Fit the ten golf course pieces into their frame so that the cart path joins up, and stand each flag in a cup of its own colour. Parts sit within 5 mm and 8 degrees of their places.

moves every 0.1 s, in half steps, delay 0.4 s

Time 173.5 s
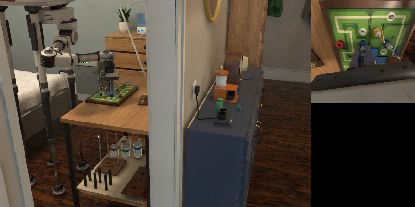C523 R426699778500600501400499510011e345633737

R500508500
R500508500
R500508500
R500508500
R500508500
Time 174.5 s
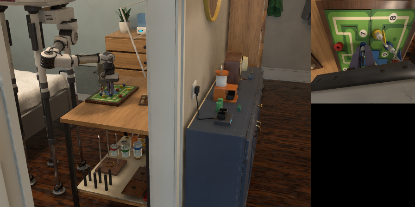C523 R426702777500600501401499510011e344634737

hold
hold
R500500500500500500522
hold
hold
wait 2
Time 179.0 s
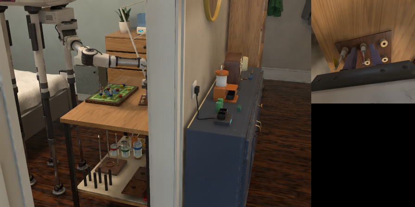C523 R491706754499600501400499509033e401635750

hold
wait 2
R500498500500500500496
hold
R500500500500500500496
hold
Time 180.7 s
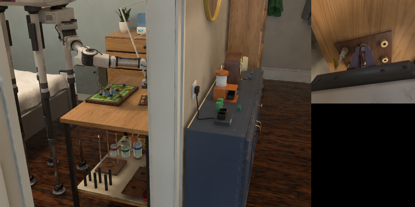C523 R491706754499600501400499509011e401635750

hold
R500492500
R498484499e498486496
R498472499e498480496
R497466500e496480495
R488462511e486480488
R474464521
R457474534
R445490544
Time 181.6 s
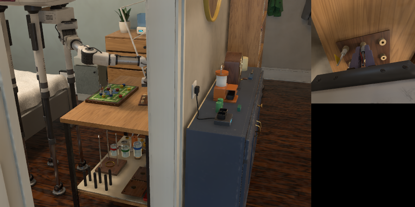C523 R491702754500600501400500509011e401633749

R439500550
R439502550e455500481
R439502553e458498483
R439502553e461502485
R439502550e463506487
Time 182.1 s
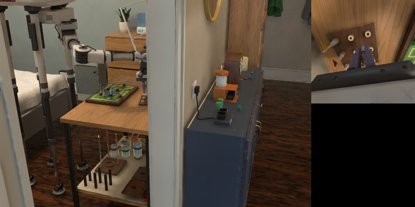C523 R481696762500600501400500509011e393630745

R440498548e465502488
R439496550
R439498550
R440500551
R439502550
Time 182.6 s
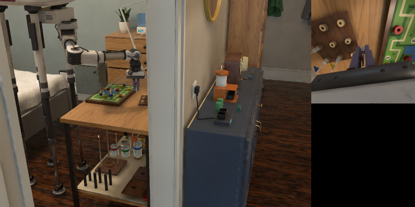C523 R466696775500600501400500509011e382631740

R440502548e475500495
R440500544
R445500540
R452502537
R461502531
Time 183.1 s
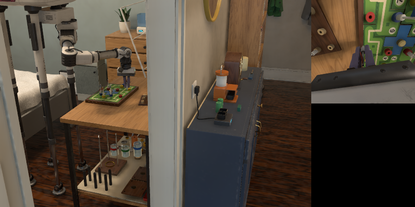C523 R450696788500600501400500509011e374632738

R467504526
R474506521
R480510518
R486510512
R493510507
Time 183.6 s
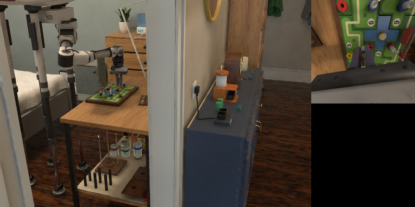C523 R437696798500600501400500509011e369633738

hold
hold
R500500500
hold
hold
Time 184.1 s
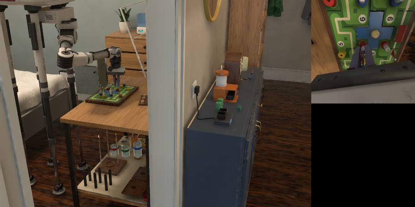C523 R433698801499600501400499509011e368635738

R502502501
R503504500
R503504500
R500506500
R499506502
R500508500
R500508500
R500508500
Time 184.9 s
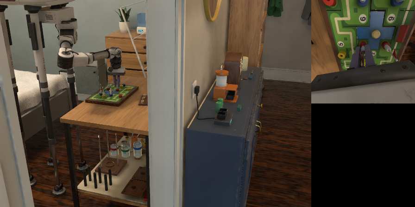C523 R434699801500600501400499509011e368635738

R500508500
R500508500
R500508500
R500506500
R500504500
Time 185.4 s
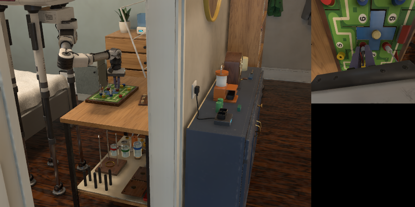C523 R434701801499600501400499509011e368636738

R502504501
hold
R500500500
hold
hold
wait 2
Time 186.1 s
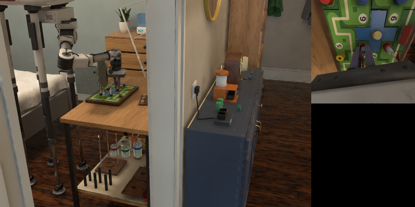C523 R434702801500600501400499509011e369637738

hold
R500500500500500500522
hold
hold
hold
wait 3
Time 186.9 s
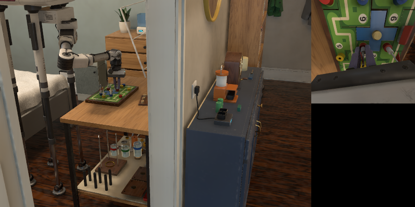C523 R434702801500600501400499509021e368637738

hold
R500492500
R500480500
R500464500
R501452498
R501438498
R504430498
R523440494
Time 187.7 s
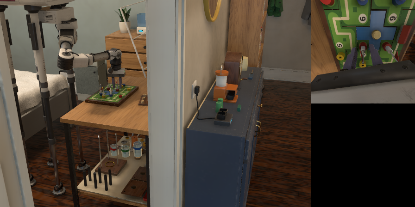C523 R434701801499600501400499509033e368636738

R544460486
R561484482
R572498477e544490511
R579504474e545494512
R580504473e545494512
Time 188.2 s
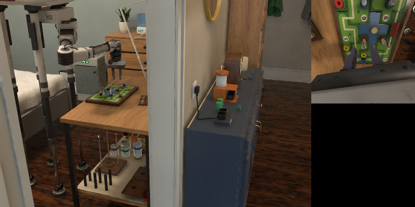C523 R435685801500600501400500509033e370629737

R577506473
R576502475
R574502478
R574504478
R575506477e544494521
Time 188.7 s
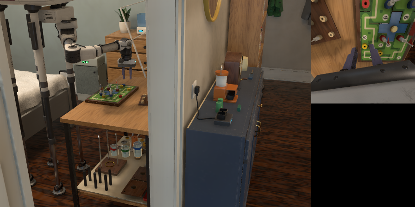C523 R454684795499600501400499509033e381627740

R576506475e547492523
R576506475e546494525
R576508475
R573512475
R565526480
